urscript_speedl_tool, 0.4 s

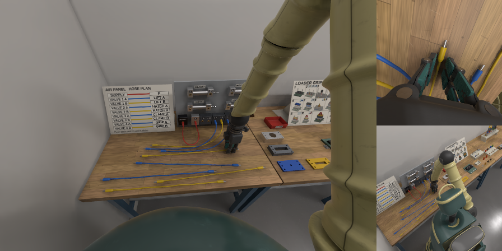R 240 587 437, 6 100 0, 6 0 -100, 24. Head 6 43. Camera 610, 0 68 73, 100 0 0

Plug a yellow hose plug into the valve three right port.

speedl(in_tool([0.000, 0.000, 0.007, 0.00, 0.00, 0.00]), a=5)
rq_move(201)
set_head([0.00, 0.00])
